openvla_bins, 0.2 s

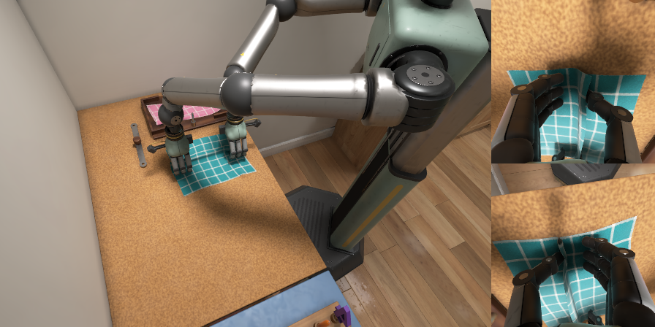R -42 -52 1126, -3 67 74, 35 70 -62, 28, tips 0 -23 144, 23 23 147, 0 23 146, -23 23 147. L -234 6 1068, -3 67 74, -35 -70 62, 26, tips 0 21 144, 23 -23 147, 0 -23 147, -23 -23 147. Base. Camera 903, 7 -58 -81

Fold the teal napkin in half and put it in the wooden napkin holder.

125 124 131 128 128 128 61 128 128 128 128 128 128 128 128 128 128 128 128 126 123 131 128 129 127 61 128 128 128 128 128 128 128 128 128 128 128 128 128 128 128
